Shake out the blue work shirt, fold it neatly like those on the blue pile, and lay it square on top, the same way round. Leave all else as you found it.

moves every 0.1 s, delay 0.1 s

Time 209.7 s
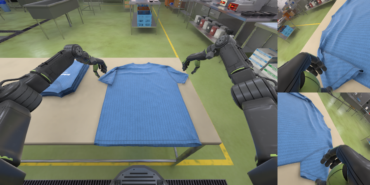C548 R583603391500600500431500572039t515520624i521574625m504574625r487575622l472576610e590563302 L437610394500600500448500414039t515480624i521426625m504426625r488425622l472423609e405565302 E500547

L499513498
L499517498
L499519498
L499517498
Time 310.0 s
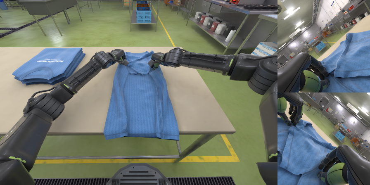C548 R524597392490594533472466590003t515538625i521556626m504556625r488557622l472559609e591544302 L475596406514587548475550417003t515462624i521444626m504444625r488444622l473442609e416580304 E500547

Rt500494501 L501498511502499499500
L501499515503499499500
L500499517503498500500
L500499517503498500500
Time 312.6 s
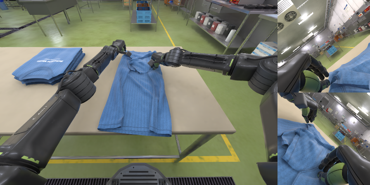C548 R524596392490594533472466590003t515538624i521556626m504556625r488557622l472559609e591544302 L473589435511578562485563424003t514463625i521444626m504444625r488444622l473442609e446563313 E500547

Rt499494501 L494483485494502501500
L494489479493503502500
L494491473492503502500
L493493468492503501500
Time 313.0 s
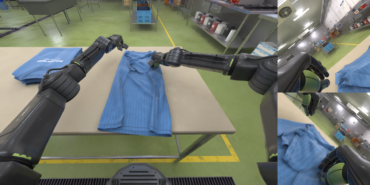C548 R524596392490594533472466590003t515538624i521556626m504556625r488557622l472559609e591544302 L470582429511583554482555419003t514462625i521444626m504444625r488444622l473442609e432562312 E500547

L494494462492503501500e463501490
L494496457492504502500e461499486
L494496452492504502500
L495498457492503501500
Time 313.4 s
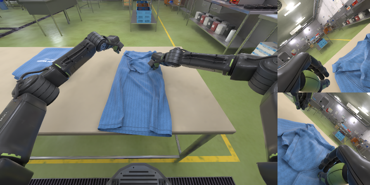C548 R524596392490594533472466590003t515538624i521556626m504556625r488557622l472559609e591544302 L467580412511589544477545414003t514462625i521444626m504444625r488444622l473442609e415563308 E500547

L497498466494502500500
L500499480496501500500
L501499493498501500500
Rt500494501
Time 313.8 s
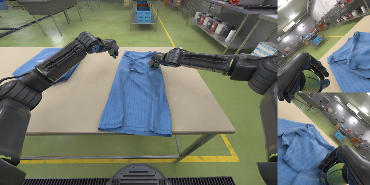C547 R524596392490594533472466590003t515537624i521556626m504556625r488557622l472559609e591544302 L465579398511592537474538411003t514462625i521444626m504444625r488444622l473442609e405563303 E500547

hold
hold
Rt501495502
R501500499501500500500 L502501499
R501497499502500501500 L505505499
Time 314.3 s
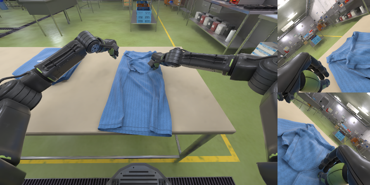C548 R524596392490594533472466590004t515537624i521556626m504556625r488557622l472559609e591544302 L466579397511593536474537411003t514462625i521444626m504444625r488444622l473442609e405563303 E500547

R500493500503501501500 L509510498499501501500
R500489502504502501500t500496501 L513514497498502501500
R501488505505502502500t500498500 L514518496498502501500
R501492509506502502500t500503499 L512521496499502500500
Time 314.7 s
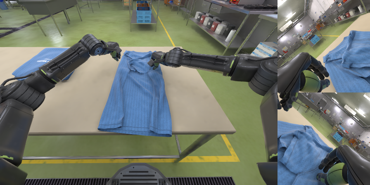C548 R524594392489592537474462589008t515533626i521556626m504556625r488557622l472559609e592544302 L469584397511593534472536411003t514462625i521444626m504444625r488444622l473442609e407565304 E500547

R501496514506501502500t500505498 L511523496499501500500
R500498521506500502500 L510523496
R500499525506500501500 L508519496e503507500
R499503524506501501500 L503510497
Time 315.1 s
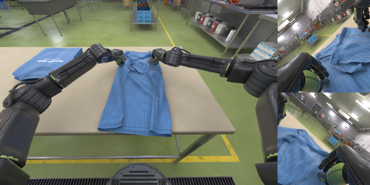C548 R525592399487589545477454585004t516537624i521556626m504556625r488557622l472559609e590548303 L474594395511594532470534411003t514462625i521444626m504444625r488444622l473442609e410570304 E500547

R499505520505501501500 L500502498
R499507515503501501500 Lt501502500
R499505510502501501500
R499502504 Lt501503500
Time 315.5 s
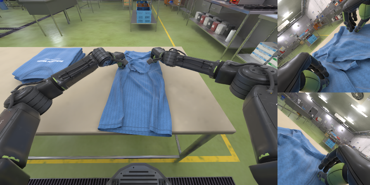C548 R524594409487585550478448583003t516538624i521556626m504556625r488557622l472559609e584553306 L475597395511594533470534411001t514460624i521444626m504444625r488444622l473442609e409570304 E500547

Lt501504501
hold
hold
Lt501504501
Re499509501
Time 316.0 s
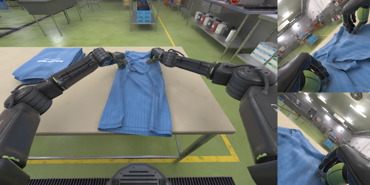C548 R524595410487585551479447582003t516538624i521556626m504556625r488557622l472559609e583554307 L475597395511594533470534411002t515461624i521444626m504444625r488444622l473442609e409570304 E500547

Re500518500
Re501523497 L500501499t501504501
R500499499e499522498 Lt501505502
Re498522497
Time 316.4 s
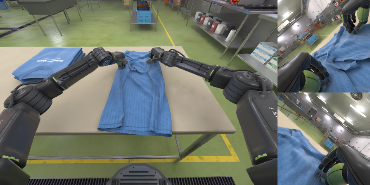C548 R524595410487585551479447582003t516538624i521556626m504556625r488557622l472559609e584561306 L475597395511594533470534411002t515461624i521444626m504444625r488444622l473442609e409570304 E500547

Re496524497
Re494523497
Re493522497 Lt501505501
R500499499e492522497
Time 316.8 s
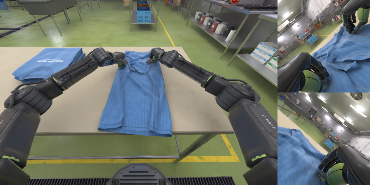C548 R524595410487585551479447582003t516538624i521556626m504556625r488557622l472559609e582571305 L475597395511594533470534411003t515462625i521444626m504444625r488444622l473442609e409570304 E500547

Re490522497
Re488521497
R500499500e487518497
R501499503501501500500e489510499
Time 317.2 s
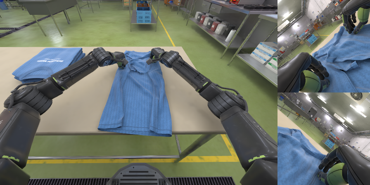C548 R524595410487585551479447582003t516538624i521556626m504556625r488557622l472559609e578580303 L475596395511594533470534411003t515462624i521444626m504444625r488444622l473442609e409570304 E500547

R500499508
R501500513502501500500
R501499516503501501500 Lt501505501
R503499517503502501500
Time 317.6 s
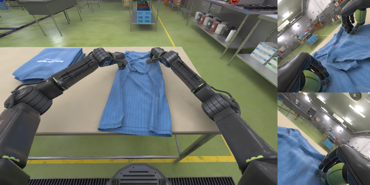C548 R524596414487584552480446582003t516538624i521556626m504556625r488557622l472559609e574582304 L475597395511594533470534411003t515462624i521444626m504444625r488444622l473442609e409571304 E500547

R503499516503502501500
R503499516503502500500
R503498517503502500500
R503499517504502501500
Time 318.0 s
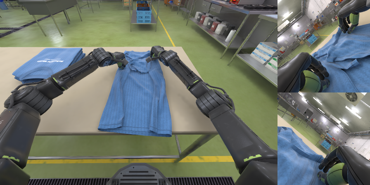C548 R526596422488582556482442580003t516538624i521556626m504556625r488557622l472559609e568579307 L475597395511594533470534411003t515462624i521444626m504444625r488444622l473442609e409571304 E500547

R504499516504502501500
R504500516504502501500
R503500515503502501500
R500501510
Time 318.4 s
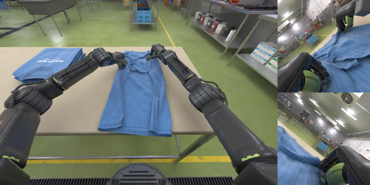C548 R527596430488579561485438577003t516538624i521556626m504556625r488557622l472559609e559573310 L475597395511594533470534411003t515462624i521444626m504444625r488444622l473442609e410570304 E500547

R502499506502501500500e470479503 Lt500505502
R505497503502502500500t499500501e478485501
Re489492499
Lt500506501
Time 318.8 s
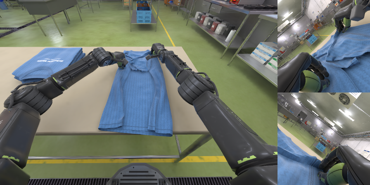C548 R528596434489577563487436576003t515538624i521556626m504556625r488557622l472559609e548564311 L475596395511594533470535411002t515462625i521444626m504444625r488444622l473442609e410570304 E500547

R501499498501500500500
hold
Lt500506501i500499500m500499500r500499500l500499500
R501494498499500500500t500498499i500501499m500502500r500501500l500501500 L499496499t500507501
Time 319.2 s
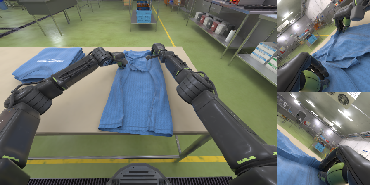C548 R529596434490576564488435575003t515538625i521556626m504556625r488557622l472559609e547564311 L475596395511594533470534411003t515462624i521444626m504444625r488444622l473442609e410570304 E500547

R501485498e512498502 L498488498m500499500
R502476496498500500500t500496500i500504500m500504500r500503500l500503500e527502501 L496478497t500509501i500497500m500497500r500497500l500497500
R505472493497500500500 L494470495t500503500m500497500r500497500
R507472490497500500500t500496500i500505500m500504500r500505500l500505500 L494471494t500500499i500495500m500495500r500495500l500495500
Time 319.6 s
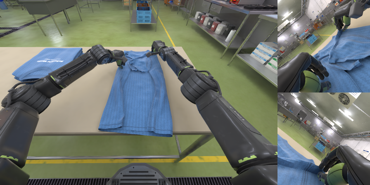C548 R529591434490578562487437577007t515536624i521558625m504558625r488558622l472560609e553564311 L474592394511594532471534411011t515469625i521443626m504443625r488442622l473440609e409568303 E500547

R506476487496500499500t500497500i500503500 L493476493500499500500
R506483485495500499500t500495500i500504500m500505500r500505500l500505500 L492483493500498500500t500501499i500495500m500495500r500495500l500495500
R506485482495500499500 L492485492500497500500m500497500
R507487478494500499500t500495500i500504500m500505500r500504500l500504500 L492486491500497500500t500504500i500496500m500496500r500495500l500496500
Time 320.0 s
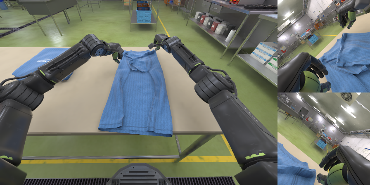C548 R531581429491581557487442580016t515532624i521562625m504562625r488563622l472565609e564563311 L471582392510594533472534410017t515469624i521438626m504437625r488437622l473435609e406564303 E500547

R508488475494500499500i500503500 L492486490500498500500i500497500m500497500r500497500l500497500
R509488471495500499500t500495500i500505500m500504500r500504500l500504500 L491487490500498500500t500504500i500495500m500495500r500496500l500496500
R509489468495499499500 L490488489500498500500t500503500r500497500
R509491465494499500500t500495500i500505500m500504500r500505500l500505500 L490489488500498500500t500505500i500495500m500495500r500495500l500495500
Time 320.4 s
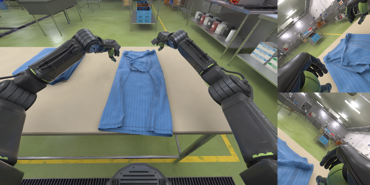C548 R535575419492586551486449585025t515527624i521567625m504567625r488567622l472570609e577565308 L467576388509594533475534409025t515473624i521433626m504433625r488432622l472430609e402562301 E500547

R510492462494500500500m500503500 L490491487500497500500i500497500m500497500r500497500
R511493458494500499500t500495500i500504500m500505500r500505500l500505500e530498487 L489492487t500505500i500496500m500496500r500496500l500495500
R511494454494500499500i500503500 L489493486500498500500r500497500
R512494451494499499500t501495500i500504500m500505500r500504500l500504500 L489494485500497500500t500505500i500496500m500496500r500495500l500496500
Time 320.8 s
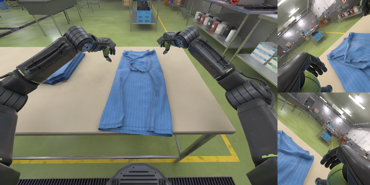C548 R539572402493590544486456589035t514522624i521572625m504572625r488573622l472575610e590566302 L462572383508594534478535409035t515478624i521428626m504428625r488428622l472425609e397561298 E500547

R512496449493499499500i500503500 L488496484m500497500
R511497453494500500500t500497500i500503500m500503500r500503500l500503500 L489497486499498500500t500504500i500497500m500496500r500497500l500497500e489497491
R508499462495500500500t500498500i500502500 L491498489t500502500i500498500m500498500e492497493
R506500475 L494499492500499501500e493498494
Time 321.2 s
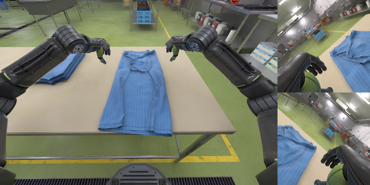C547 R544570380494593537485463592044t515517624i521576625m504577625r488577622l472579610e603566294 L457571377507594534482534408044t515483624i521424626m504424625r488423622l472421609e392560294 E500547

R502499490
hold
R500498500
hold
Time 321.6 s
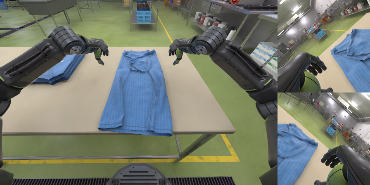C547 R545571374494594534485465593046t515516624i521577625m504578625r488578622l472580610e606566291 L455571375506594534482534408046t515484624i521423626m504422625r488422622l472420609e390559293 E500547

B497500500
B490500500
B479500500
B468500500
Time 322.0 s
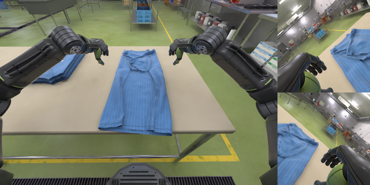C548 R545571374494594534485466593046t515516624i521577625m504578625r488578622l472580610e606565290 L455571375506594533482534408046t515484624i521423626m504422625r488422622l472420609e390559292 E500547

B458500500
B449500500
B443500500
B439500500
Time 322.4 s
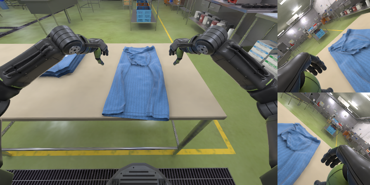C548 R545570373494594534485465593046t515516624i521577625m504578625r488578622l472580610e607565290 L455571374506594534482534408046t515484624i521423626m504422625r488422622l472420609e390559292 E500547

B436500500
B435500500
B436500500
B439500500
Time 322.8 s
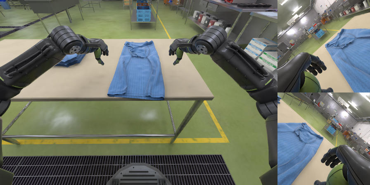C547 R545570374494594534485465593046t515516624i521577625m504578625r488578622l472580610e606566291 L455571375506594534482534408046t515484624i521423626m504422625r488422622l472420609e390559293 E500547

B445500500
B451500501
B459499501
B469499500
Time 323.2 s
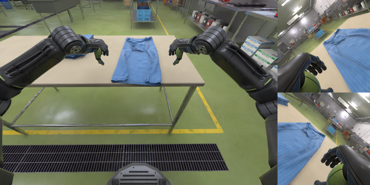C547 R545570375494594534485465593046t515516624i521577625m504578625r488578622l472580610e606566292 L455571376506594534482534408046t515484624i521423626m504422625r488422622l472420609e391559294 E500547

B480500500
B491500500
hold
hold
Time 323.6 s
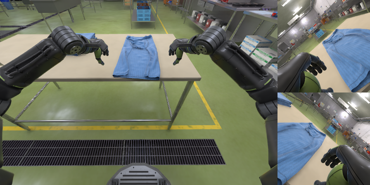C547 R545570375494594534485465593046t515516624i521577625m504578625r488578622l472580610e606566292 L455570376506594534482534408046t515484624i521423626m504422625r488422622l472420609e391559294 E500547

hold
hold
hold
hold
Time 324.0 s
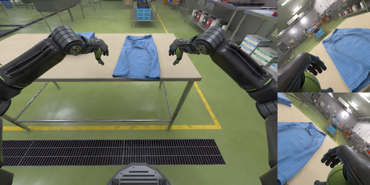C548 R545571374494594534485466593046t515516624i521577625m504578625r488578622l472580610e606566291 L455571375506594533482534408046t515484624i521423626m504422625r488422622l472420609e391559293 E500547

hold
hold
R500495499e500496500 L500495499e500496500
R500487499e500489500 L500487499e500489500
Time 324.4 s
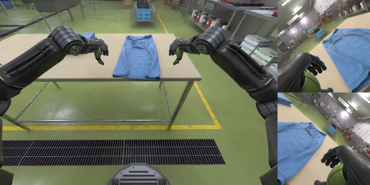C548 R545571374494594534485465593046t515516624i521577625m504578625r488578622l472580610e606566291 L455571375506594534482534408046t515484624i521423626m504422625r488422622l472420609e390559293 E500547

R500479499e499482500 L500479499e500482500
R500475499e499478501 L500475499e501478501
R500475499e499477501 L500475499e501477501
R500477499e500478500 L500477499e500478500
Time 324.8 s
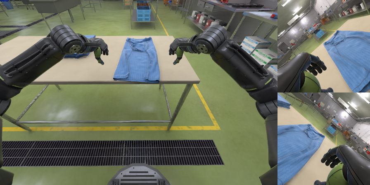C548 R545570374494594534485465593046t515516624i521577625m504578625r488578622l472580610e606565291 L455570375506594534482534408046t515484624i521423626m504422625r488422622l472420609e391559293 E500547

R500483499e501481499 L500482499e500481500
R500491498 L500491499e499490499
hold
R500499499
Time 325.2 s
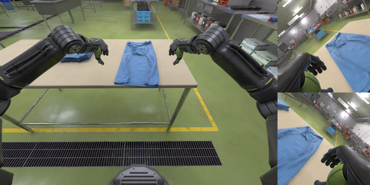C547 R545571374494594534485465593046t515516624i521577625m504578625r488578622l472580610e606565291 L455571375506594534482534408046t515484624i521423626m504422625r488422622l472420609e390559293 E500547

hold
hold
R497505498502499500500t500498500i500503500m500503500r500503500l500503500 L502505498502501500500t500503500i500497500m500497500r500497500l500497500
R493514497503499501500t500494500i500506500m500506500r500506500l500506500 L505514499503501499500t500505500i500494500m500494500r500494500l500494500
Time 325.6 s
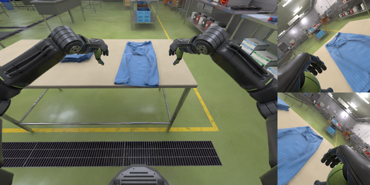C548 R545571374494594534485465592047t515516624i521577625m504578625r488578622l472580610e606565291 L455571375506594534482535408046t515484624i521423626m504422625r488422622l472420609e390559293 E500547

R488524495505499501500t500493500i500507500m500507500r500507500l501504500 L507523500505501499500t500507500i500493500m500493500r500493500l500493500
R485530494506498501500l500504500 L510529500506502498500
R484532494506497502500t500493500i500507500m500507500r500507500l500507499 L510532499507503498500t500508500i500493500m500493500r500493500l500494499
R484532494507498502500t500495500i500505500m500504500r500505500l500506499 L510532499507503498500t500505500i500495500m500495500r500495500l500496499
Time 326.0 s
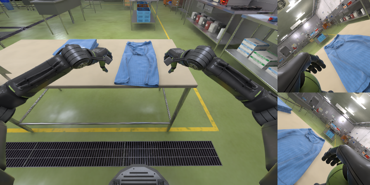C548 R540582372492591541483458589060t515509624i521585625m504585625r488585622l472587610e607572289 L459582376509591541481542411060t515491624i521415626m504415625r488415622l472412609e390566291 E500547

R484533494507498501500t500491500i500508500m500508500r500508500l500507497 L510533500507502498500t500509500i500492500m500492500r500492500l500494498
R484533494507497501500t500495500i500504500m500505500r500505500l500503499 L510533500507502498500t500505500i500495500m500495500r500495500
R484533494507497502500t500491500i500509500m500509500r500509500l500507497 L511532500507502499500t500509500i500491500m500491500r500491500l500493497e504522494
R484532494506498502500t500495500i500505500m500505500r500505500l500506497 L510531500506502499500t500506500i500495500m500494500r500494500
